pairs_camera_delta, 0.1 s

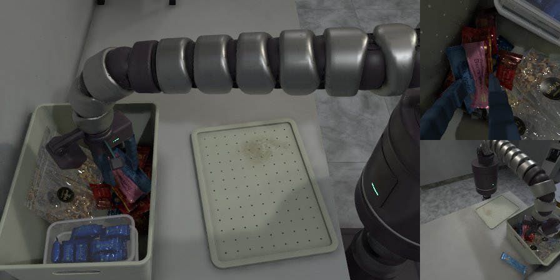R -242 93 1046, -3 61 79, -75 51 -42, 50. Camera 956, 0 -61 -79

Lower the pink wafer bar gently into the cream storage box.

position x=-1 y=-14 z=-20 rotation rx=-0.1 ry=+0.1 rz=-0.1 grip=+8
